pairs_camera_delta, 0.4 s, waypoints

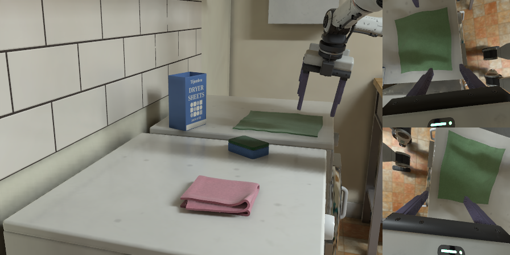R 437 -113 1423, -17 96 21, -94 -23 26, 116. L 370 -57 1223, -7 85 52, 95 22 -24, 85. Camera 358, 0 -96 -27

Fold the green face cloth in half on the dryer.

R: position x=+8 y=+36 z=+12 rotation rx=+0.1 ry=+2.5 rz=+0.6 grip=-40 | L: position x=+1 y=+34 z=+17 rotation rx=+0.1 ry=+2.4 rz=+0.7 grip=-40
